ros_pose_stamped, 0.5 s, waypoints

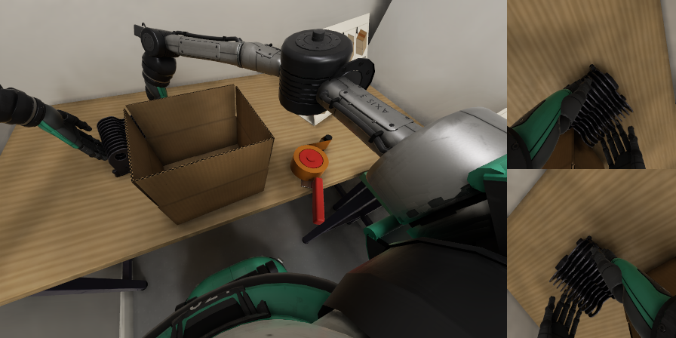R 625 112 924, -12 90 -43, 29 -38 -88, 30, tips 56 104 75, 27 144 95, 4 154 102, -17 146 96, -40 122 86. L 611 166 924, 30 -86 -41, -9 -45 89, 32, tips 55 -104 74, 27 -146 94, 4 -155 100, -18 -147 95, -40 -123 84. Base. Camera 132 -32 1264, 50 -26 -83, -38 -92 5
right_pose: {position: {x: 0.6253, y: 0.1122, z: 0.9242}, orientation: {x: -0.831, y: -0.155, z: -0.026, w: 0.534}}
right_gripper: {position: 0.0304}
right_thumb: {thumb_x: 0.0556, thumb_y: 0.1037, thumb_z: 0.0746}
right_index: {index_x: 0.0269, index_y: 0.1445, index_z: 0.0949}
right_middle: {middle_x: 0.0039, middle_y: 0.1538, middle_z: 0.1019}
right_ring: {ring_x: -0.0174, ring_y: 0.1460, ring_z: 0.0964}
right_little: {little_x: -0.0397, little_y: 0.1222, little_z: 0.0864}
left_pose: {position: {x: 0.6114, y: 0.1659, z: 0.9245}, orientation: {x: 0.838, y: 0.041, z: 0.151, w: 0.523}}
left_gripper: {position: 0.0316}
left_thumb: {thumb_x: 0.0554, thumb_y: -0.1037, thumb_z: 0.0742}
left_index: {index_x: 0.0268, index_y: -0.1461, index_z: 0.0939}
left_middle: {middle_x: 0.0044, middle_y: -0.1546, middle_z: 0.1004}
left_ring: {ring_x: -0.0176, ring_y: -0.1475, ring_z: 0.0947}
left_little: {little_x: -0.0398, little_y: -0.1230, little_z: 0.0843}
base: {forward: 0.0000, left: 0.0000, turn_left: 0.000}

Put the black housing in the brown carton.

right_pose: {position: {x: 0.6199, y: 0.1386, z: 0.9230}, orientation: {x: -0.822, y: -0.154, z: -0.024, w: 0.547}}
right_gripper: {position: 0.0178}
right_thumb: {thumb_x: 0.0555, thumb_y: 0.1037, thumb_z: 0.0746}
right_index: {index_x: 0.0266, index_y: 0.1440, index_z: 0.0974}
right_middle: {middle_x: 0.0047, middle_y: 0.1519, middle_z: 0.1025}
right_ring: {ring_x: -0.0178, ring_y: 0.1429, ring_z: 0.0982}
right_little: {little_x: -0.0400, little_y: 0.1232, little_z: 0.0845}
left_pose: {position: {x: 0.6133, y: 0.1493, z: 0.9242}, orientation: {x: 0.834, y: 0.040, z: 0.151, w: 0.529}}
left_gripper: {position: 0.0185}
left_thumb: {thumb_x: 0.0560, thumb_y: -0.1037, thumb_z: 0.0742}
left_index: {index_x: 0.0269, index_y: -0.1450, index_z: 0.0945}
left_middle: {middle_x: 0.0040, middle_y: -0.1524, middle_z: 0.1030}
left_ring: {ring_x: -0.0181, ring_y: -0.1456, ring_z: 0.0966}
left_little: {little_x: -0.0398, little_y: -0.1231, little_z: 0.0843}
base: {forward: 0.0000, left: 0.0002, turn_left: 0.000}
